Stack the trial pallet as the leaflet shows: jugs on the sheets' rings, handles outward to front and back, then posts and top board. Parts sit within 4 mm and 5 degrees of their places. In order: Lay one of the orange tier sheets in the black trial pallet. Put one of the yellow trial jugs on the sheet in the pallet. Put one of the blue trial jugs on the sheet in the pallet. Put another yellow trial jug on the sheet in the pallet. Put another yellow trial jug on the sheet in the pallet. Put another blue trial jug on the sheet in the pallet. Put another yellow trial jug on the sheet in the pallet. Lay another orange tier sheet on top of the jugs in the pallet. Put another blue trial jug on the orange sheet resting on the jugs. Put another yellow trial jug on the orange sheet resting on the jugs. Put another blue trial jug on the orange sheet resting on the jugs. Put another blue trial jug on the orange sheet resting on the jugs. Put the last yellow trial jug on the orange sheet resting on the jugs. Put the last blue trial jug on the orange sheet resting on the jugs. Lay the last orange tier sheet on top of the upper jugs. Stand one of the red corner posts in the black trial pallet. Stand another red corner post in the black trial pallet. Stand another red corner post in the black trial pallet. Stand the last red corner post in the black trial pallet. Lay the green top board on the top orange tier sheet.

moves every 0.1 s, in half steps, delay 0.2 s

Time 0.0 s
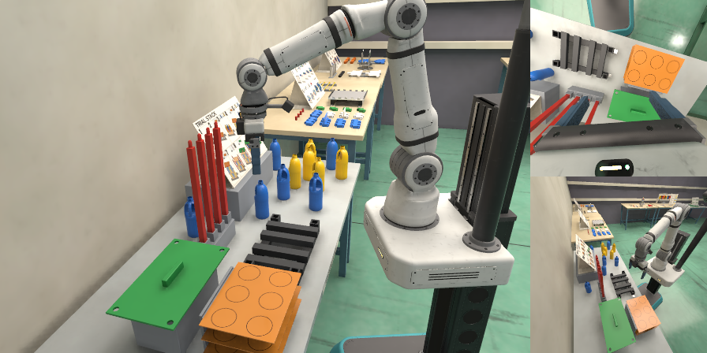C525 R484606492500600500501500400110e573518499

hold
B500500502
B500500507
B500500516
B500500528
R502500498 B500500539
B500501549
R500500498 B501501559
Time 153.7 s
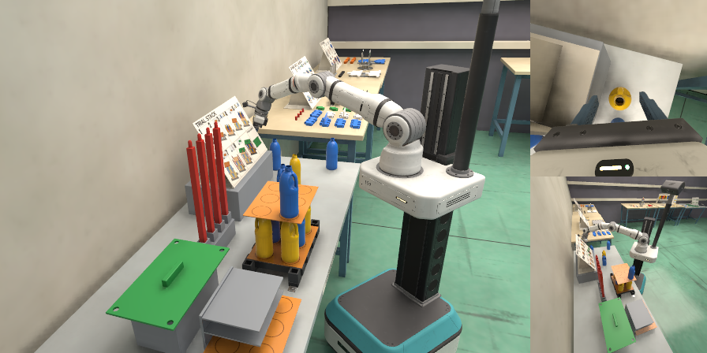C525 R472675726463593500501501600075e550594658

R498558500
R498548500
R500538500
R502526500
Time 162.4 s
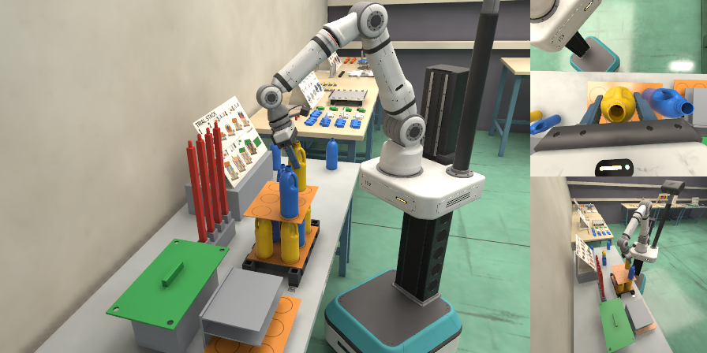C525 R516630540537593492477501403054e570527569

R500522498
hold
hold
hold
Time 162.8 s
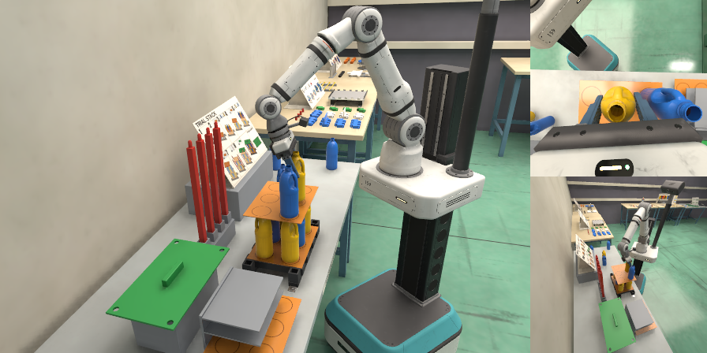C525 R515637538537593492477500403054e566529567

R500502502
R498506502500498500500
R498508502
R498508502
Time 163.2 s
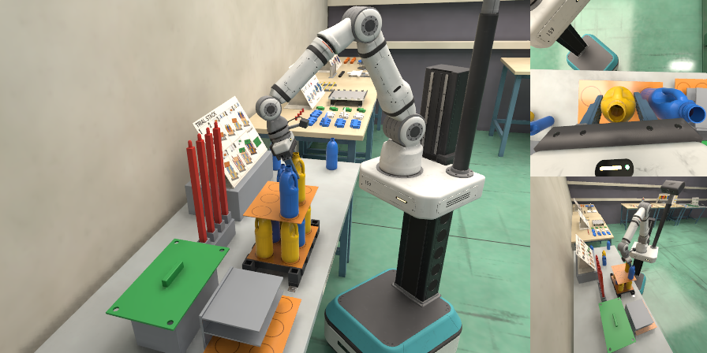C525 R515638538537593492478500403054e566529567

R500506502
R500504502500500500516
hold
hold
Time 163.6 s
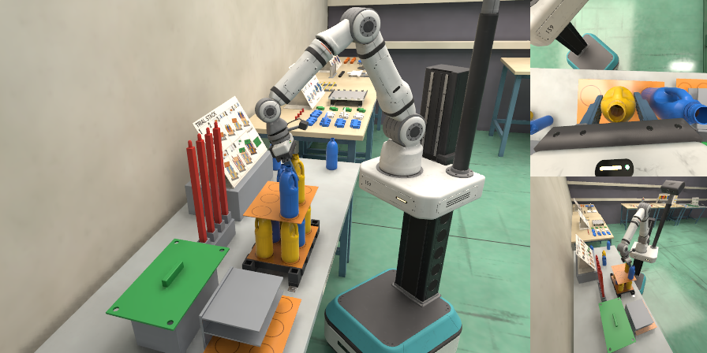C525 R515639538537593492478500402054e565529566

R502500500
hold
R500500500
hold
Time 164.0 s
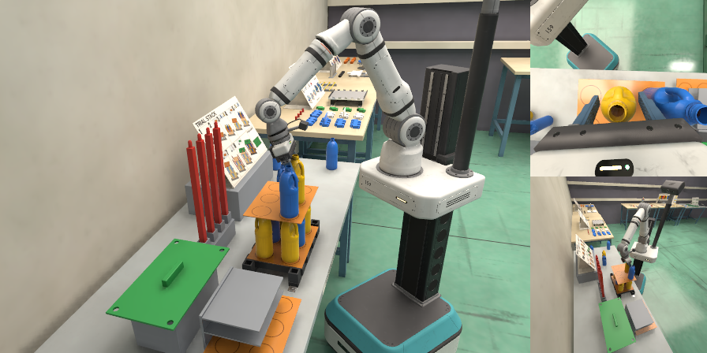C525 R515639538537593492478500402070e565530566

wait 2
R500490500
R500476502
R500458502
R500442502
R500426504
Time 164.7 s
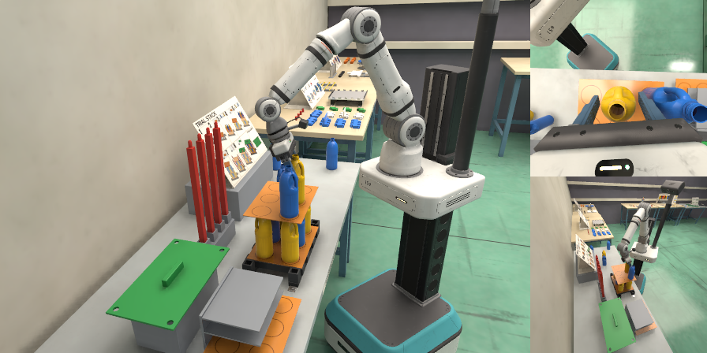C525 R515637538537593492478500402070e566529567

R502418510500502500500
R500428528500510502500
R498448546502518504510
R494466562502528504500
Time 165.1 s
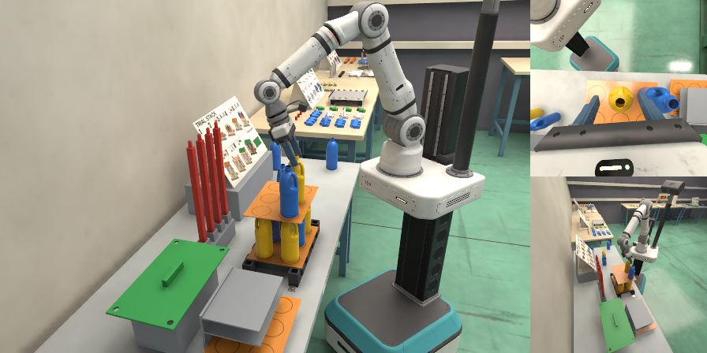C525 R515623540536593492477500403070e572525569

R492478566502534504500
R494492570502536506500
R496502570504536506500
R496510570504536506500
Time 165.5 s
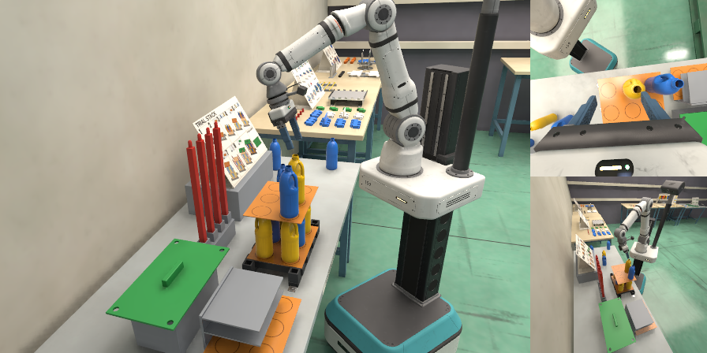C525 R514614553531594485457500410080e581521577

R492512570506536506500
R492514570506536504500
R492514568506536504500
R494516570506536504500
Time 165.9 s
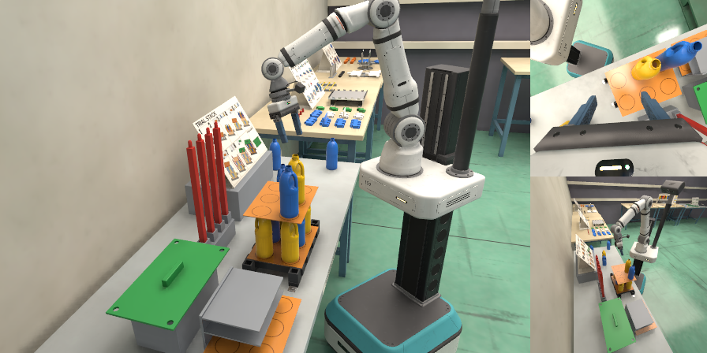C525 R513616567522596481435500424080e584520582

R492514570506536506500
R492516572506536504500
R494516572506536504500
R494518572506538504500
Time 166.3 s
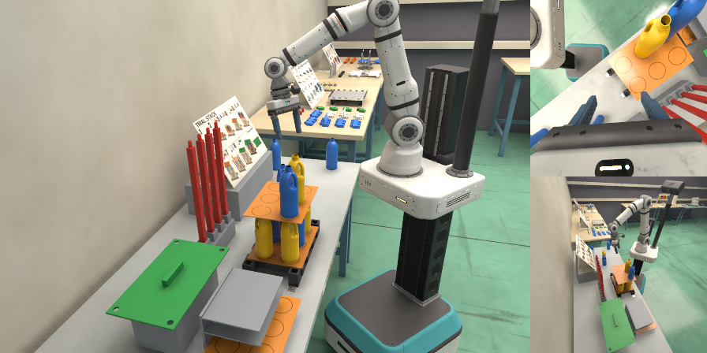C525 R512619580515597480419500441080e585520584

R494518570508538504500
R494524566508536502500
R494534560508536502500
R496546554508536502500
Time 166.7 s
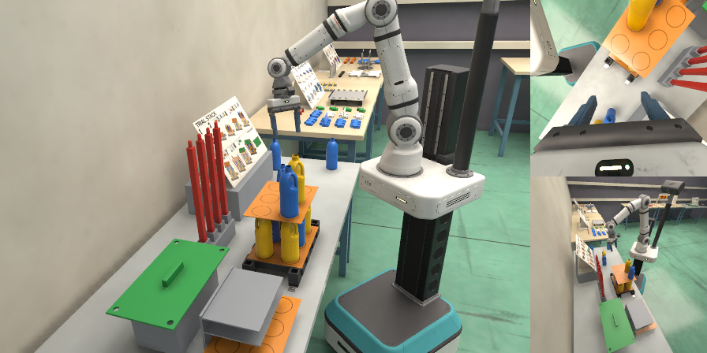C525 R510623595507598481406500465080e585520588

R498554550508536500500
R498558548506536500500
R496558546506536502500
R496558544508536500500
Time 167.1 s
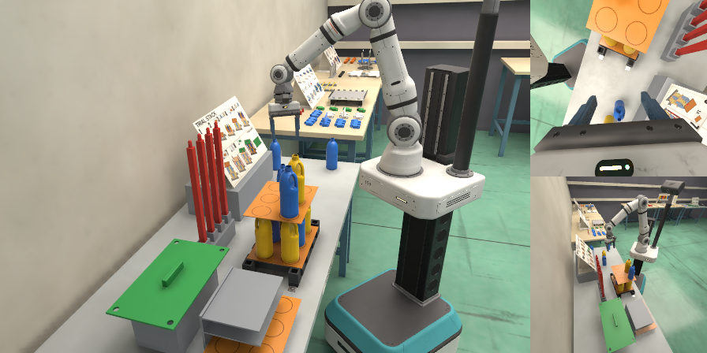C525 R510633608502599485400501493080e580522593

R498558544508536498500
R496558546508538500500
R496558548508538500500
R498556546508536498500
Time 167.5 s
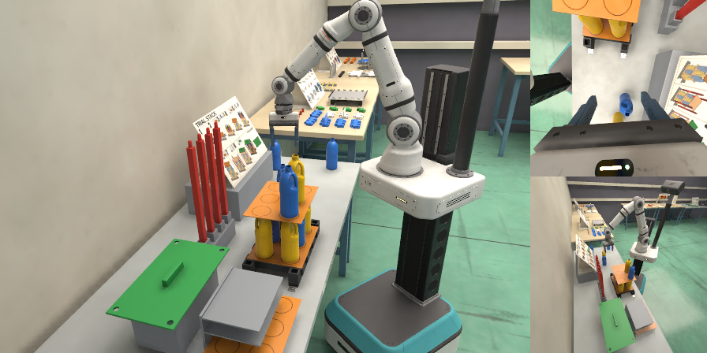C525 R509645617499599490402501519080e573526598

R498556546506536498500
R498554548506536498500
R500552552508536498500
R500548554508534496500
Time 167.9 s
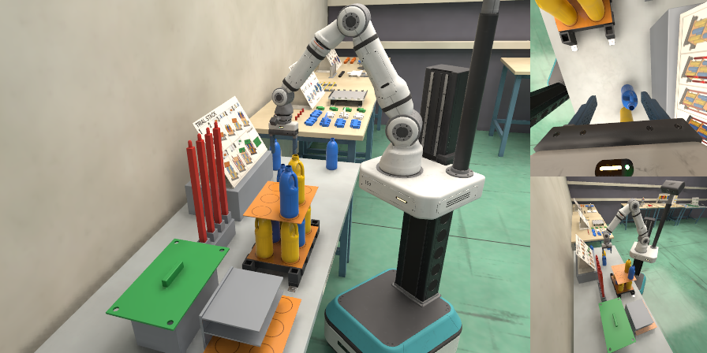C525 R508656625498600494409501542080e567529603

R498542554506532496500
R498534552504526498500
R498526546502518500500
R500518532502508500500
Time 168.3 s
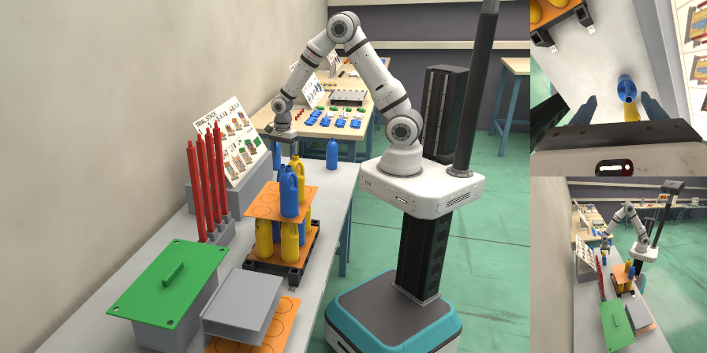C525 R508666636500600499422501563080e560535609

R500512522
R500508510
hold
hold
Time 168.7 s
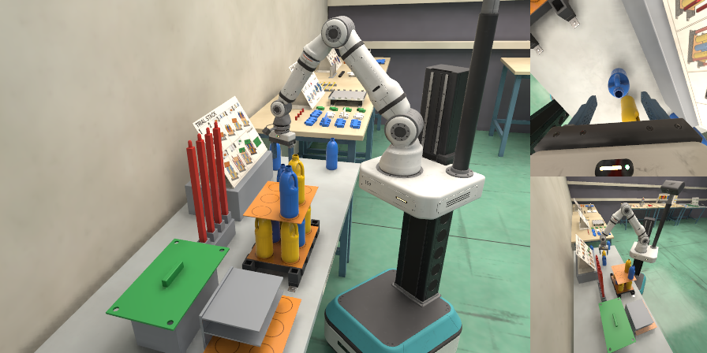C525 R508670643500600500428500569080e558539614

hold
hold
R500506498500498500500
R500514496500494500500
R500524496500490500500
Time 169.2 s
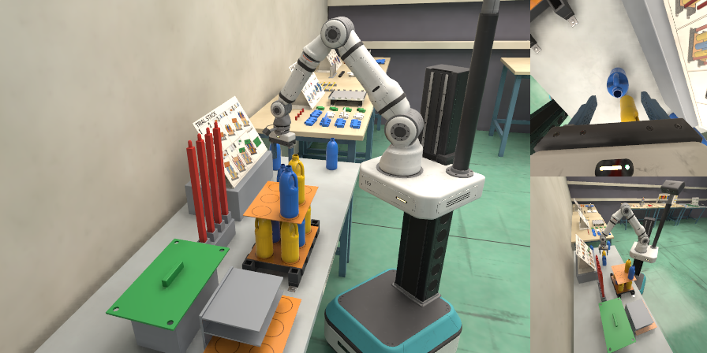C525 R508671644500600500427500569080e557539615

R500534498500488500500
R498546498500490500500
R498552500
R498556500
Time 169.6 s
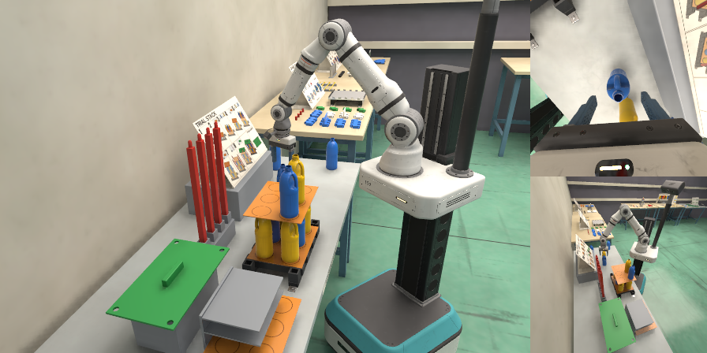C525 R508675643500600500423500564080e555541616

R500554500
R500548498
R500538498
R500526500
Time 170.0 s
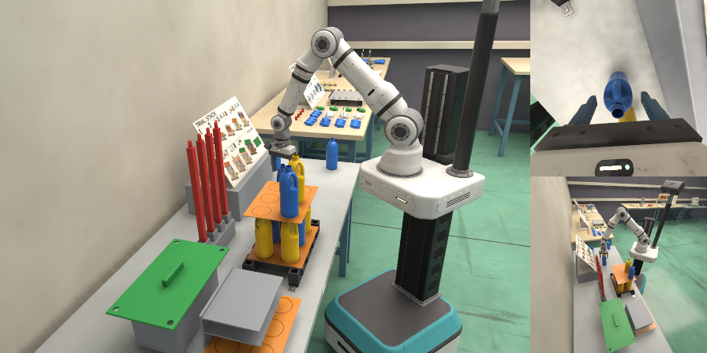C525 R508687643500600500422500563080e549548619

R502516502
R502508502
hold
hold
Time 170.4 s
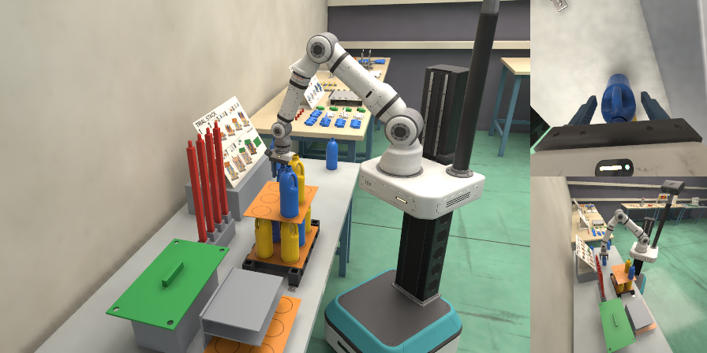C525 R508693643500600500422500563080e545552621

R500500498500500500496
hold
R500500500
R500498500500500500496
hold
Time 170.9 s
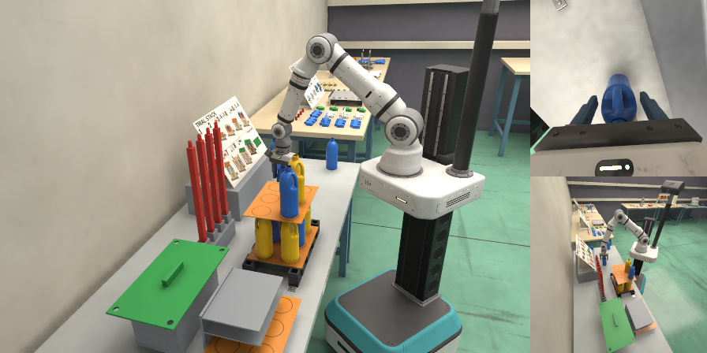C525 R508693643500600500422500563076e545553621

R500500500500500500496
hold
R500500502500500500496
hold
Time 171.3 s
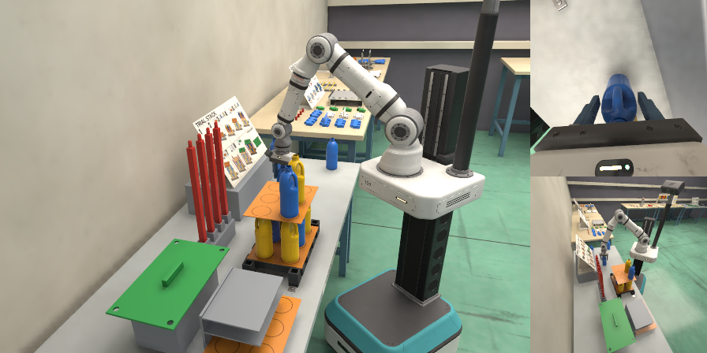C525 R508693643500600500422500563069e545553621

R500500500500500500496
hold
R500500500500500500496
hold
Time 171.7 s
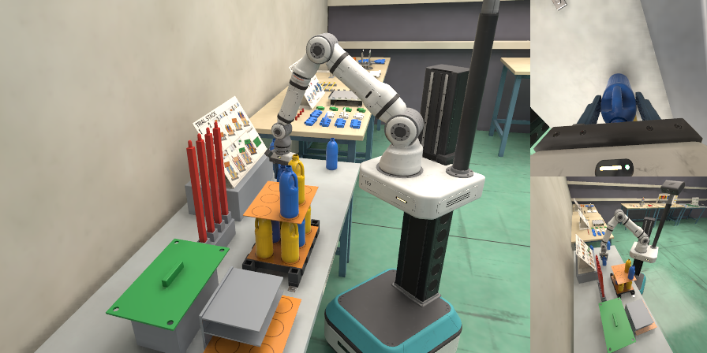C525 R508693643500600500422500563061e545553621

R500498500500500500496
hold
hold
R500500500500500500496
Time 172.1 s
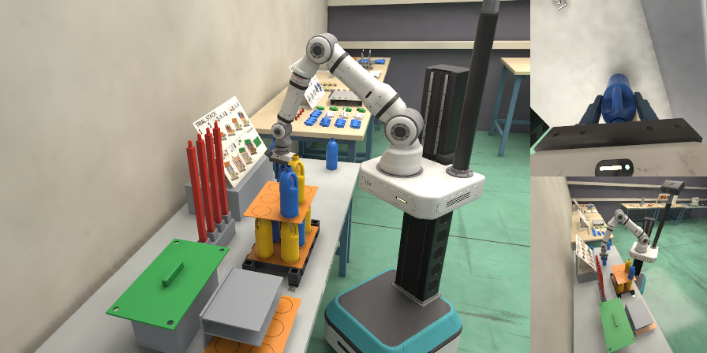C525 R508693643500600500422500563056e545553621

hold
R500500500500500500506
hold
R500500500500500500506
R500494500
R500484498
R502470498
R502458500
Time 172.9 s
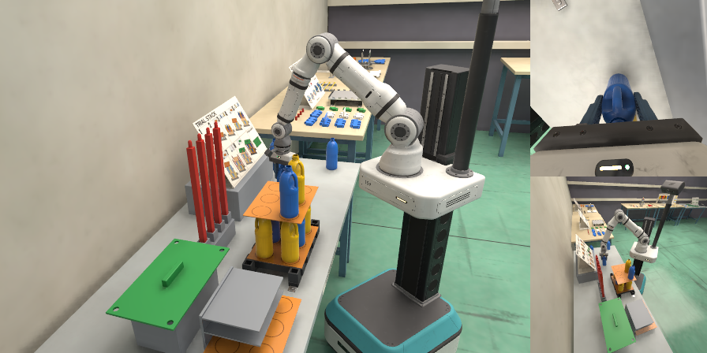C525 R508692643500600500422500563054e546552620

R502444500500498500500
R502432502500494500500
R502424500500484498500
R500422498500474498500
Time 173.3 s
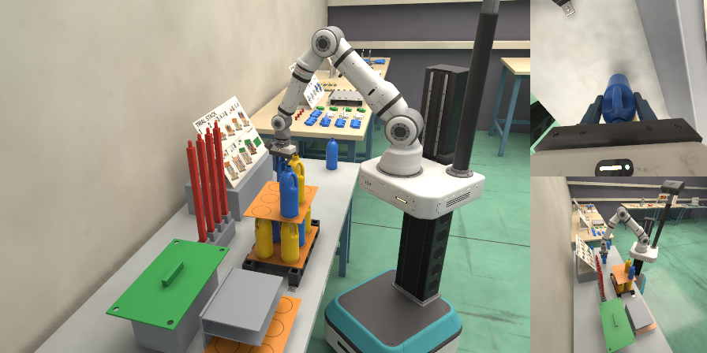C525 R508683643500600500422499562054e550547618

R498426496500466500500
R500430496500464500500
R502434490500462500500
R502434482500462500500
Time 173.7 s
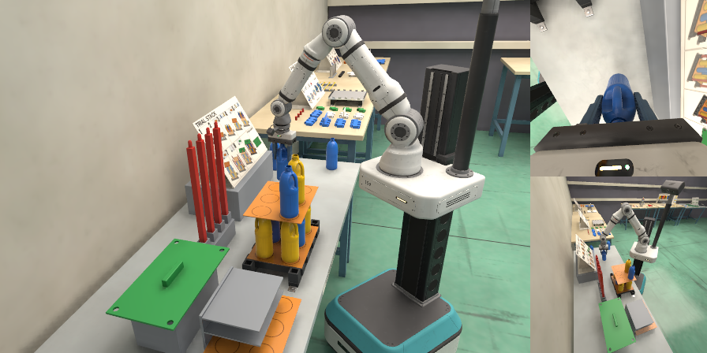C525 R508666642500600501410500543054e560536612

R504436474500462498500
R504438468498464498500
R506442462498462500500
R508446458500462500500
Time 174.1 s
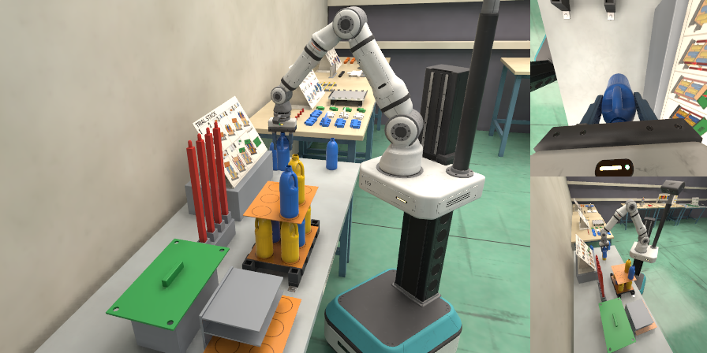C525 R509654639500600501402500520054e566531607

R510452452500462500500
R510458446500462500500
R510462444500462500500
R512464442500464498500
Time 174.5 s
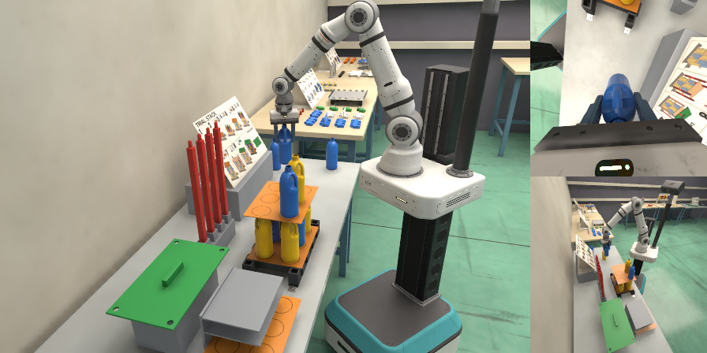C525 R510642628500600501401500489054e576524598

R512466442498464498500
R510466442498462500500
R512466440498462500500
R514466440500462500500
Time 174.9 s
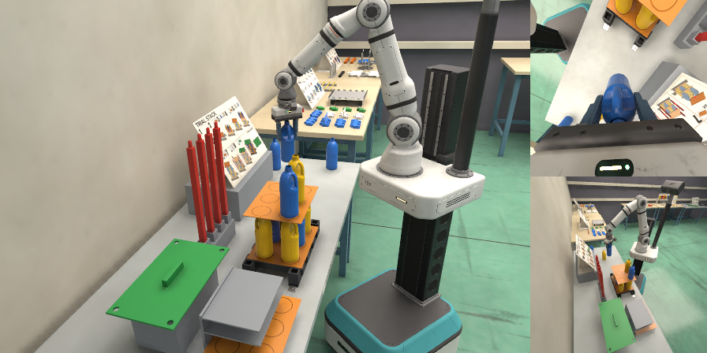C525 R513635616500600500407500463054e583521592

R516472438500462500500
R516480438500462500500
R518484436498464500500
R522486434498464500500
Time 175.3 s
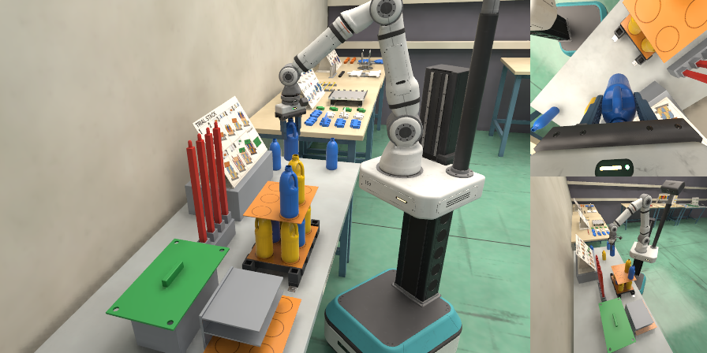C525 R515629605500600501419500442054e589519588

R522484434498462500500
R522484434500462500500
R518484436500462498500
R516486434500462498500
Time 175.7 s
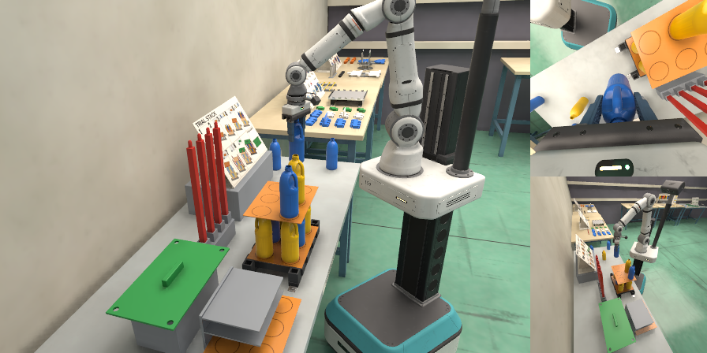C525 R520626590499600500440500420054e598517583

R516486432498464500500
R518488428498470500500
R510492422498478500500
R494500414500488500500
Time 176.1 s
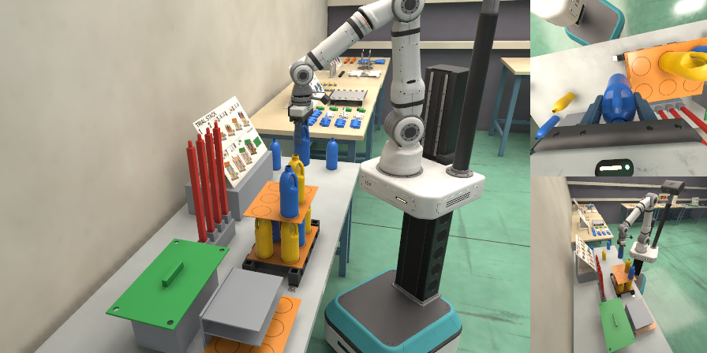C525 R523623577500600500460500408054e602517582

R484516424
R484536446
R490548472
R496552490498500500500
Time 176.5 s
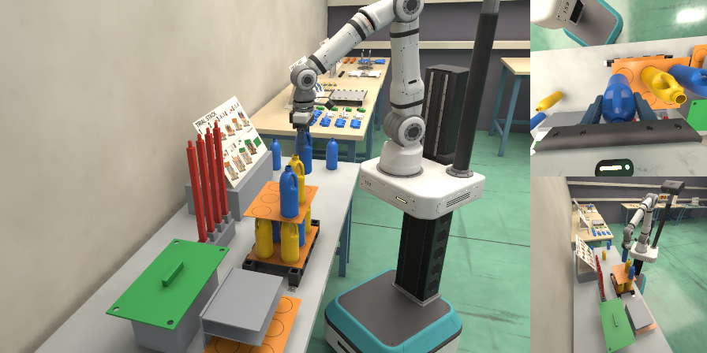C525 R522625561500600501467501406054e600517579

R500546498
R502532500
R500518500
hold
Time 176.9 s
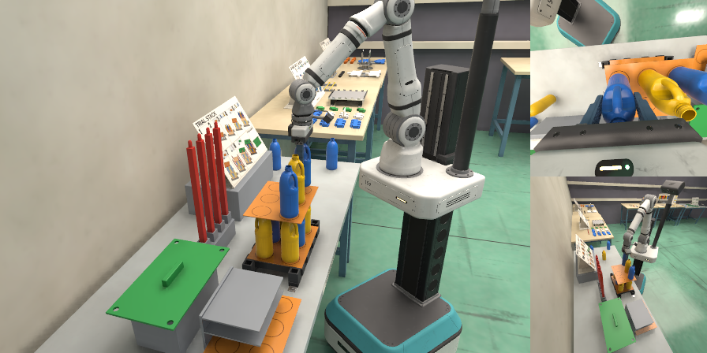C525 R521635559500600500467500406054e592518577

hold
hold
R502502500
R500506500
R500510498
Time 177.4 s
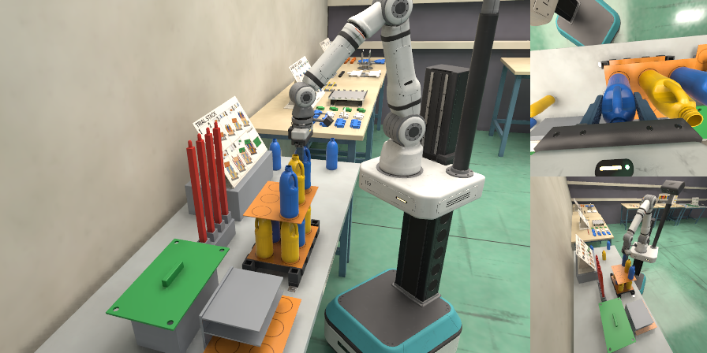C525 R521636559500600500467500406054e591519577

R500512498
R500510500
R500508500500500500516
hold
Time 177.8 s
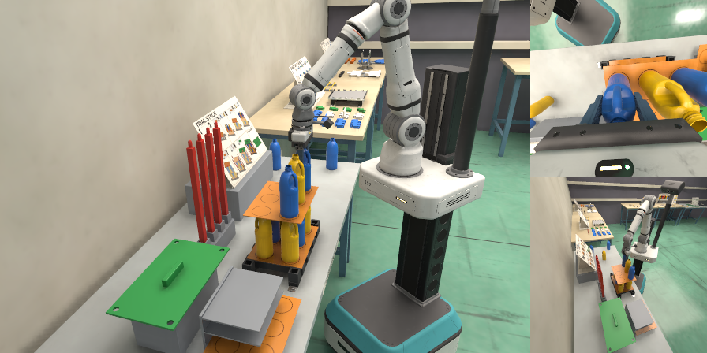C525 R521639559500600500467500406054e589519576

hold
hold
hold
hold
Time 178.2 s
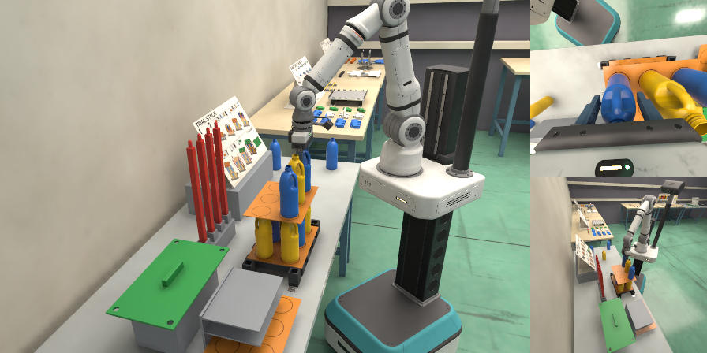C525 R521639559500600500467500406070e589519576

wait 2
R500488500
R502476500
R502458500
R502442502
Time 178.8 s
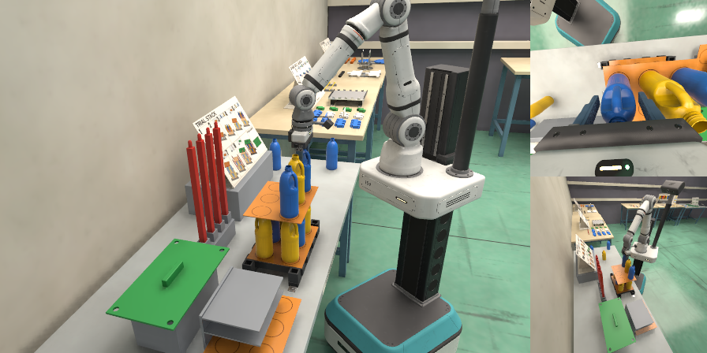C525 R521638559500600500467500406070e589519576

R500422506
R500412514
R496422540500494500500
R490446568500488500510
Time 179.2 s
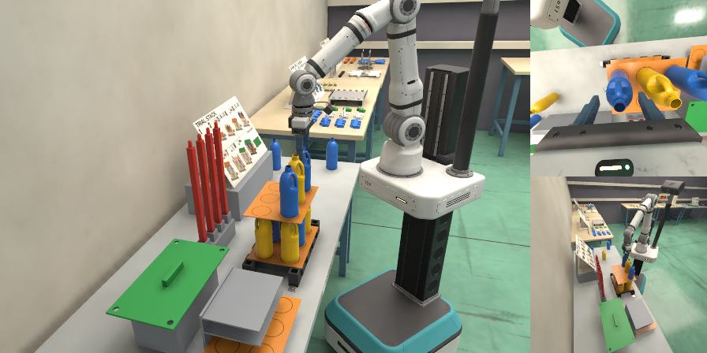C525 R521625560500600500467500406070e597517578

R490472590500482500500
R492490600500478500500
R496506606502476500500
R496518608502478500500
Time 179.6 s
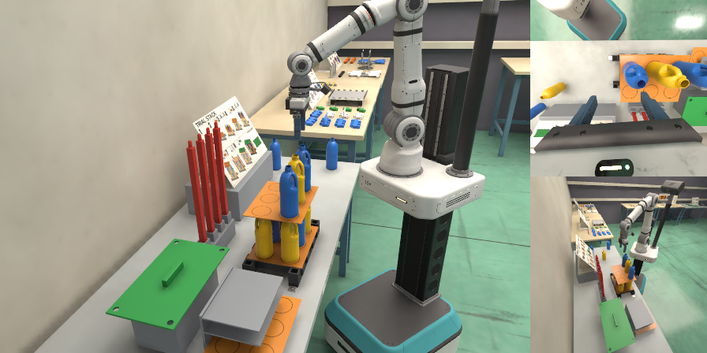C525 R520615574499600499476499403080e604517581

R496524606502478498500
R498524606502478500500
R500524606502476500500
R502522606502476500500
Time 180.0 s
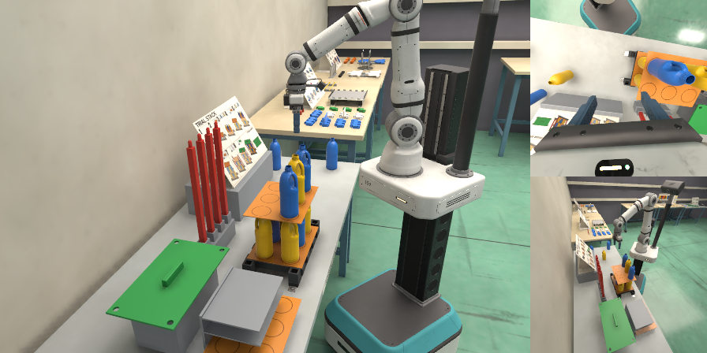C525 R519618598500600499494499400080e601517584

R500520608502476500500
R502520610502478500500
R506520610502478500500
R506522610502476500500
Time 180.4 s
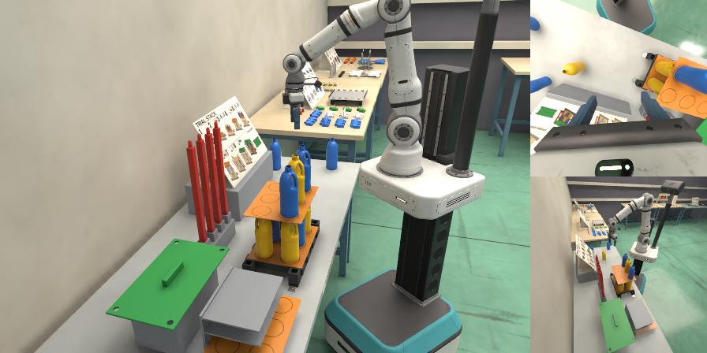C525 R519622617500600499509499400080e596518588

R502526608502476500500
R498530606502478500500
R498536604502478500500
R498542604502476500500
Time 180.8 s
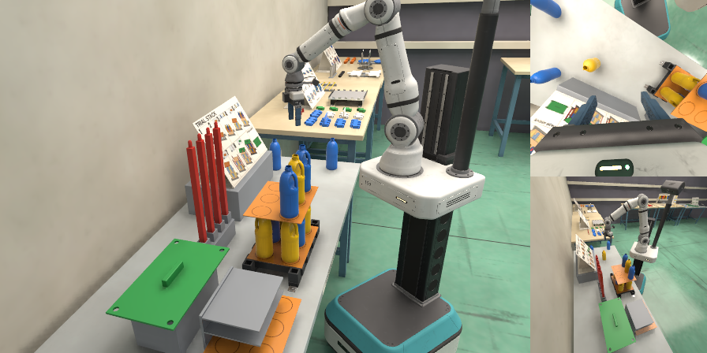C525 R520626640500600499525499403080e589520596

R498542604502476500500
R496540604502478500500
R496540602502478500500
R494542600502476500500
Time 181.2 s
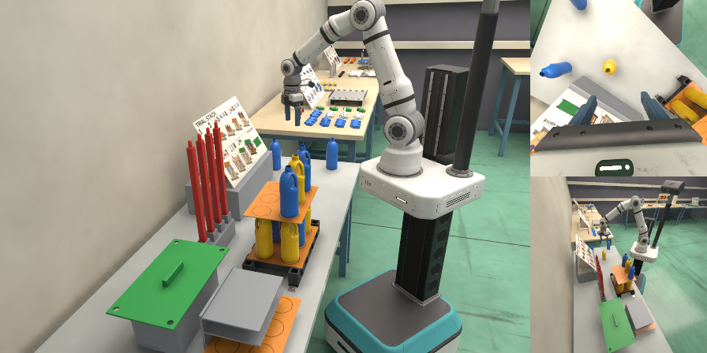C525 R519635663500600499542499409080e579527612

R492542600500476500500
R492540602500478500500
R494540604502478500500
R492542602502478502500
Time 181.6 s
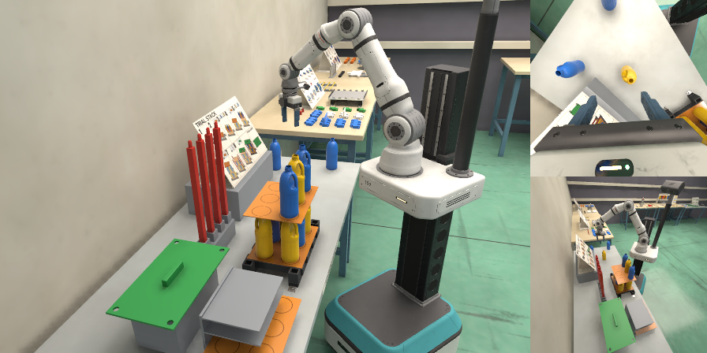C525 R518642681500600499555499416080e573533622

R484544592502476502500
R472548582502476500500
R452554564502478500500
R436562550502478500500
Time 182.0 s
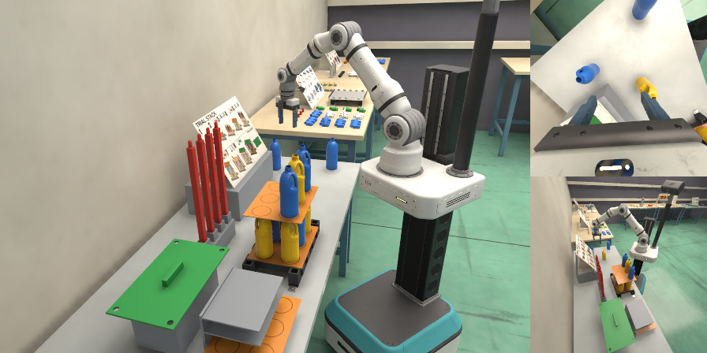C525 R515652703500600499570500428080e566549640

R436564546502478500500
R450560550500480500500
R470548552500486502500
R486538550502492502500
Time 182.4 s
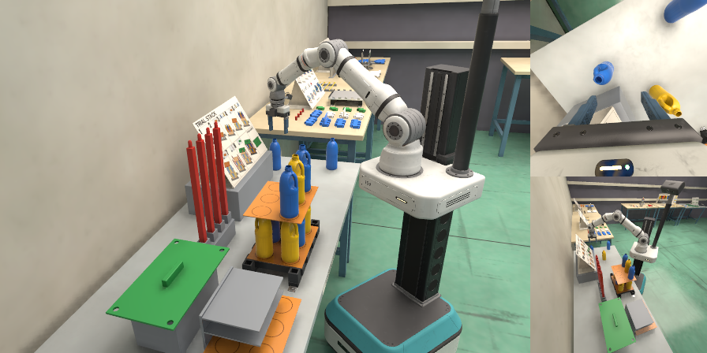C525 R503664714501600499580499440080e557566649

R494526538502496502500
R496516526
R498508514
hold
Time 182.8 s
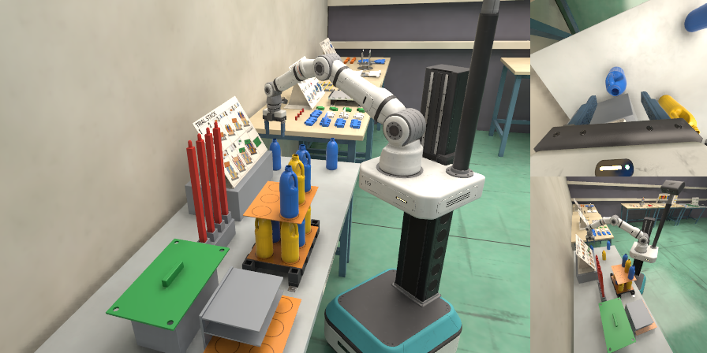C525 R501670721500600500582500443080e555575654

hold
hold
R498504500500496500500
R498512500500490500500
R500524500500484500500
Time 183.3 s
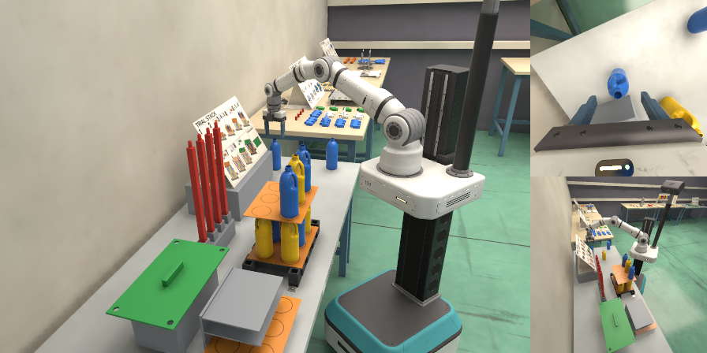C525 R501671723500600500582500443080e555578655

R500534502500478500500
R500544504500472500500
R500552502500468500500
R500558500500464500500
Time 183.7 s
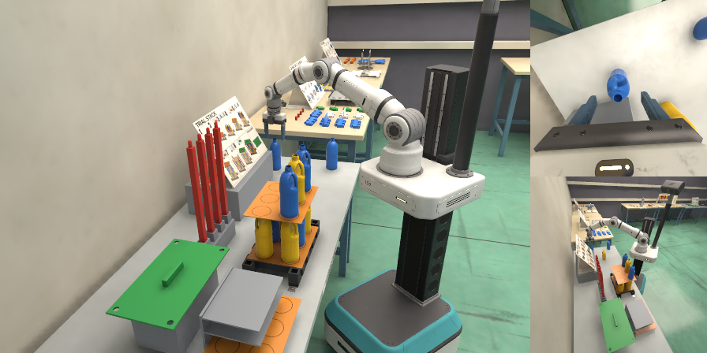C525 R501675723500600500588500452080e554580656

R500554500500466500500
R500550500500474500500
R500542502500484500500
R500530500500492500500
